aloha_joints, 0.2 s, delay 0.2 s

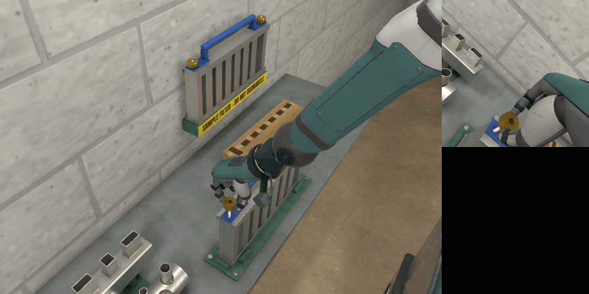R joints 90 23 128 -8 0, 75 -485 233, 0 1 -100, 0 -100 -1, 12, tips 15 28 124, 16 65 125, 6 45 63. Torso joints 803. Base. Camera 500 -213 844, -61 -42 -67, -58 82 0
[1.571, 0.403, 2.231, -0.132, -0.005, 0.13, 0.015, 0.028, 0.124, 0.016, 0.065, 0.125, 0.006, 0.045, 0.063, 0.803, 0.000, 0.000, 0.000]

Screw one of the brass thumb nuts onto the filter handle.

[1.580, 0.426, 2.231, -0.163, 0.002, 0.00, 0.016, 0.041, 0.121, 0.017, 0.053, 0.121, 0.006, 0.044, 0.063, 0.803, 0.000, 0.000, 0.000]
